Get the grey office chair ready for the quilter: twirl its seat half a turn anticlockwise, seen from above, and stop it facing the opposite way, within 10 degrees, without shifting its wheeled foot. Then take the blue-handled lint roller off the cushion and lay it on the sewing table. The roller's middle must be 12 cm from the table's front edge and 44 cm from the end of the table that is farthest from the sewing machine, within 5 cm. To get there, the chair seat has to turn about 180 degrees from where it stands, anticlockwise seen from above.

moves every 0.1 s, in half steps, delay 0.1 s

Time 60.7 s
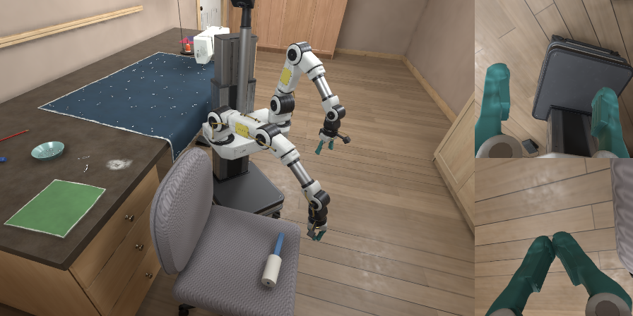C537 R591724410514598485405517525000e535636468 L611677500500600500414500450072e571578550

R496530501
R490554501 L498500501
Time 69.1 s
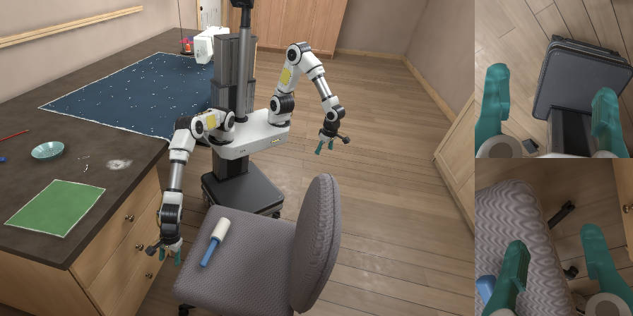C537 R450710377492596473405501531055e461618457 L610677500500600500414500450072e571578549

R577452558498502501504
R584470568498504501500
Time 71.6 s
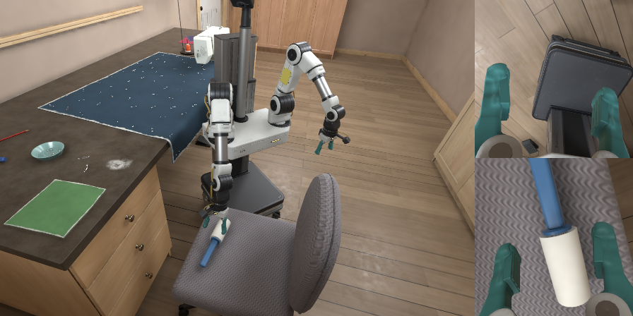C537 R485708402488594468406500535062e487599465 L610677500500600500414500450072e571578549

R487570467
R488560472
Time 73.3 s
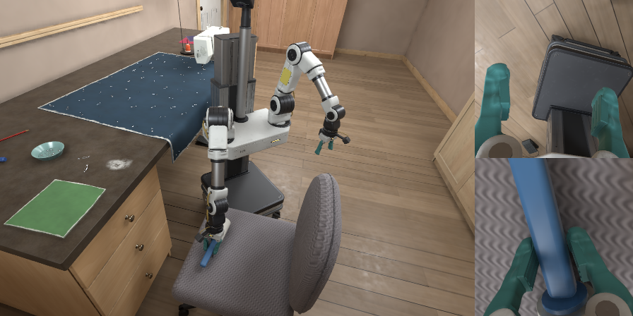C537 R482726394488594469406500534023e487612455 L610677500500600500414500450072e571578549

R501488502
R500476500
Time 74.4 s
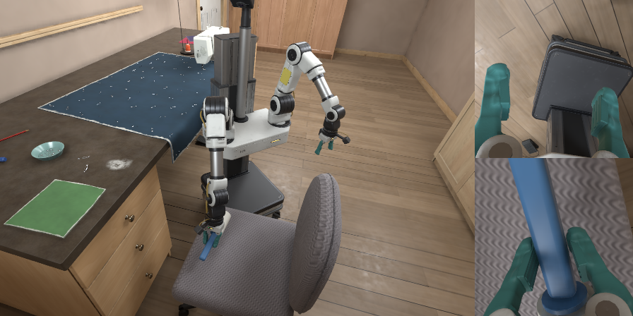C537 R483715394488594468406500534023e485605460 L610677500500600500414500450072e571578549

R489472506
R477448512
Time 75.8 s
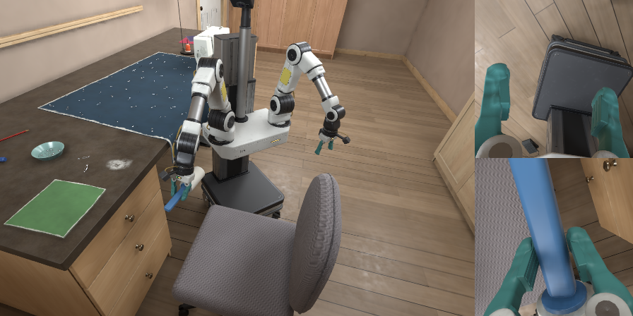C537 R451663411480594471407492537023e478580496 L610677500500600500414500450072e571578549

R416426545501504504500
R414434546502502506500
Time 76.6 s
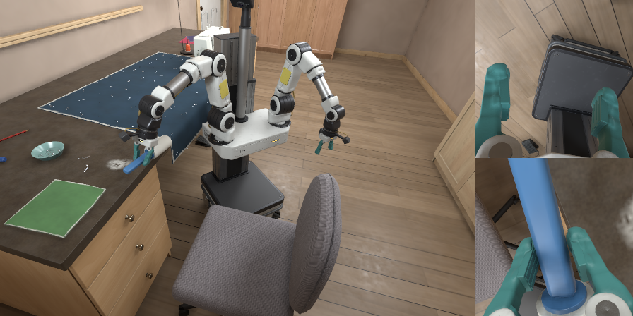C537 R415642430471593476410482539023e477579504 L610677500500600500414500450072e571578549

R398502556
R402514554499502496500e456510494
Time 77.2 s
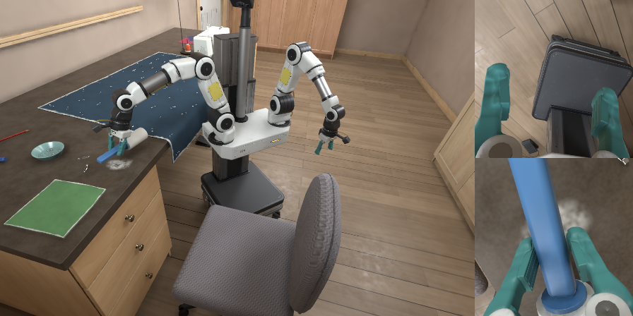C537 R389648444477594474409489541023e463583501 L610677500500600500414500450072e571578549

R477542514493500485500
R488530508495500491500
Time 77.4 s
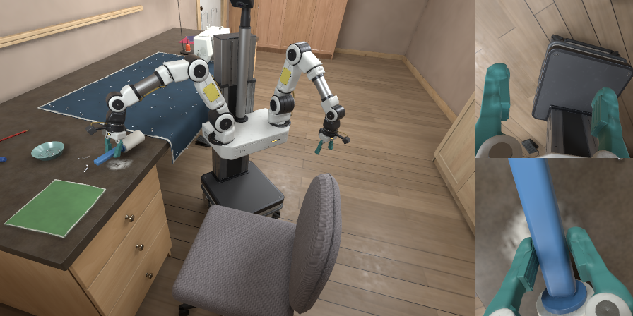C537 R386653446482594471409496542023e459585501 L610677500500600500414500450072e571578549

R496520506498500494500
hold
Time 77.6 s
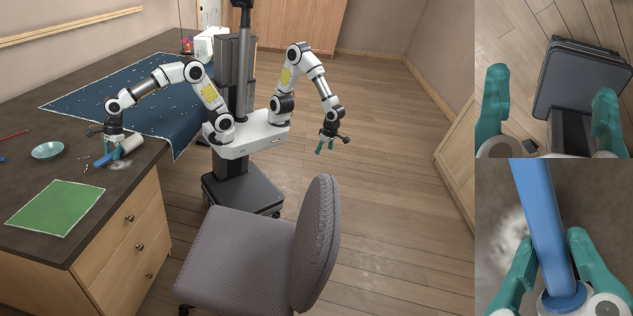C537 R384656446485594469409499542023e457585501 L610677500500600500414500450072e571578549

hold
hold
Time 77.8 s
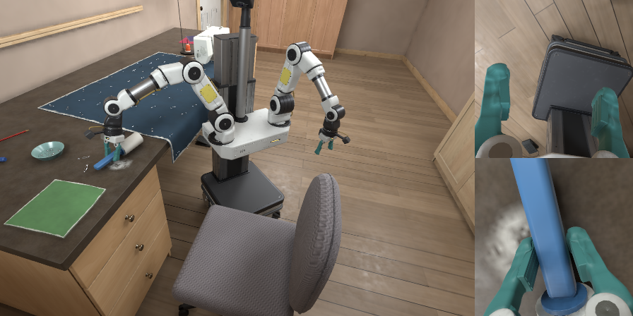C537 R384656447486594469409500542023e457586501 L610677500500600500414500450072e571578549

R501500502498500501519
hold
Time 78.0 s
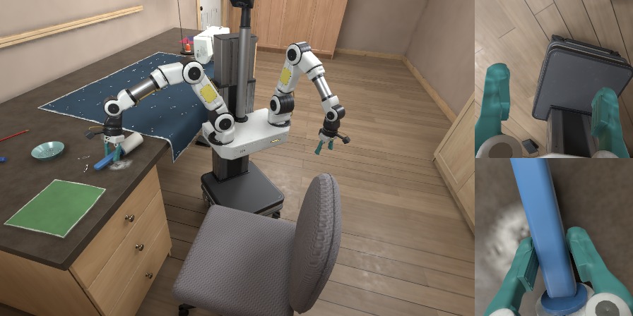C537 R384656447486594469409500542023e457585501 L610677500500600500414500450072e571578549

hold
hold
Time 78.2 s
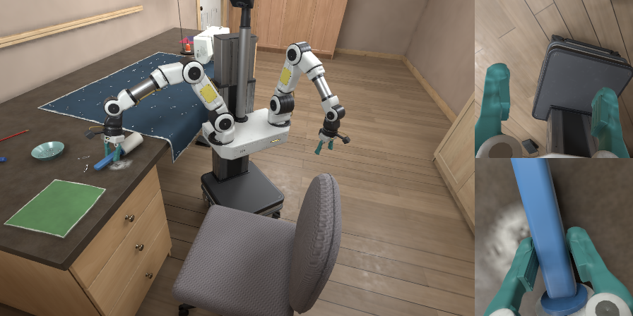C537 R384656447486594469409500542023e457585501 L610677500500600500414500450072e571578549

hold
hold
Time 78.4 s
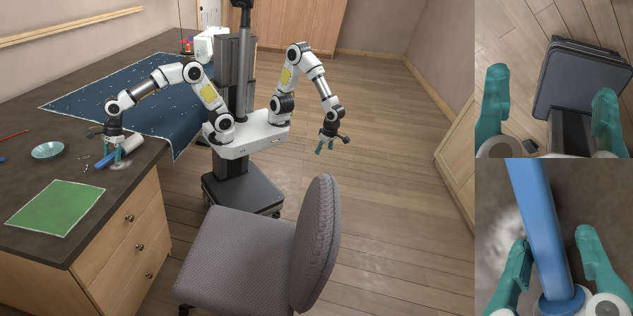C537 R384657447486594469409500542042e457585501 L610677500500600500414500450072e571578549

R503490501
R504480505499500503500
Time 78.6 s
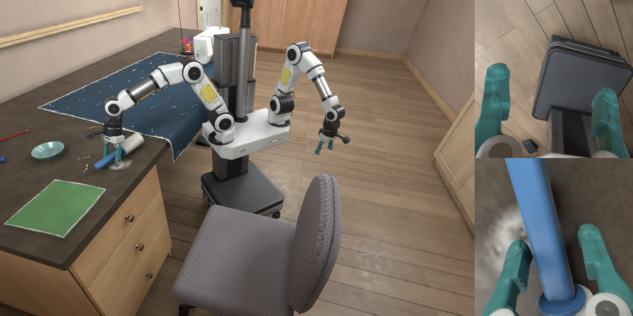C537 R384656447486594469409500542042e457585501 L610677500500600500414500450072e571578549

R506458513497500510530
R510434522494500515500
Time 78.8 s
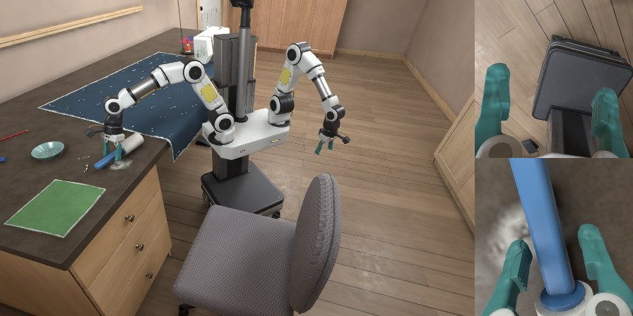C537 R385653447483593468409498542056e459584502 L610677500500600500414500450072e571578549

R512414528494500519500
R510408530492498520500
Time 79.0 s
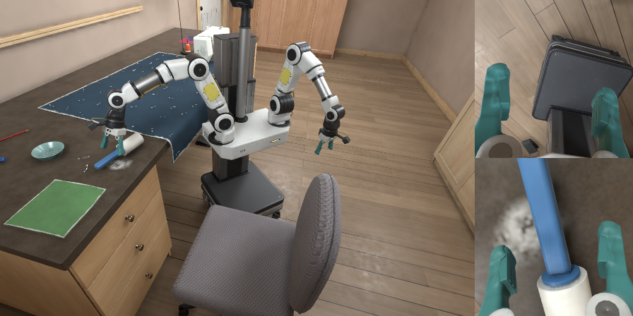C537 R386645450477591466409493542072e465581505 L610677500500600500414500450072e571578549

R509422527493498517500
R506442519496498512500
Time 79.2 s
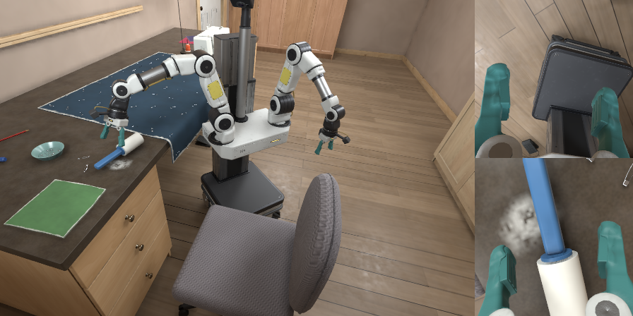C537 R387637453472589463410488541072e471579507 L610677500500600500414500450072e571578549

R504466511498500507500
hold
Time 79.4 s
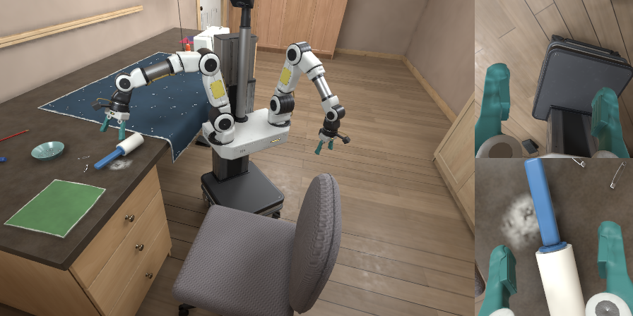C537 R387633454469588463410486541072e473579508 L610677500500600500414500450072e571578549

hold
hold
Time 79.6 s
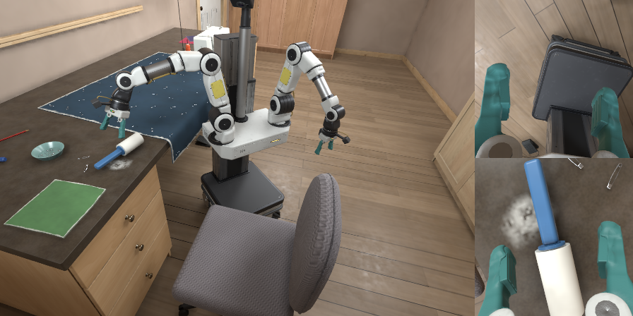C537 R387633454469587463410486541072e473579508 L610677500500600500414500450072e571578549

hold
hold
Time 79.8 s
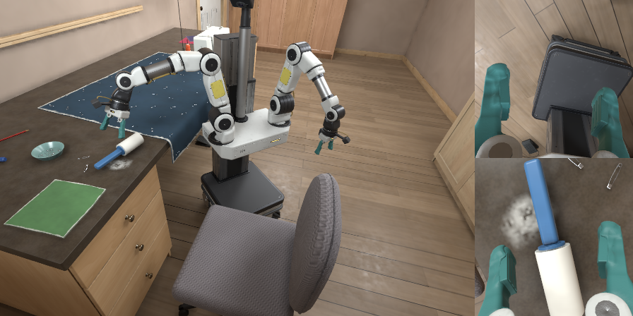C537 R387633454469587463410486541072e473579508 L610677500500600500414500450072e571578549

hold
hold
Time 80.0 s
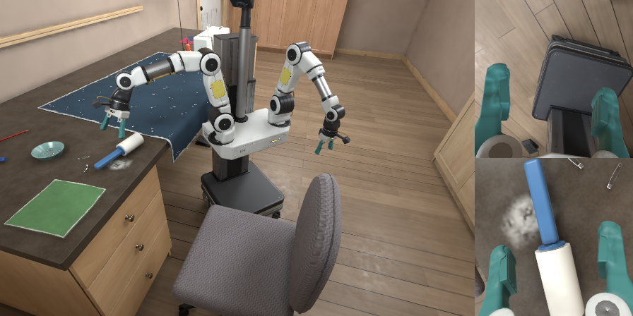C537 R387633454469587463410486541072e473579508 L610677500500600500414500450072e571578549

hold
hold
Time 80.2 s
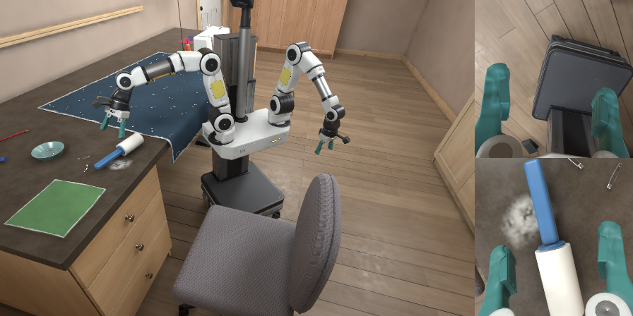C537 R387633454469588463410486541072e473579508 L610677500500600500414500450072e571578549

done
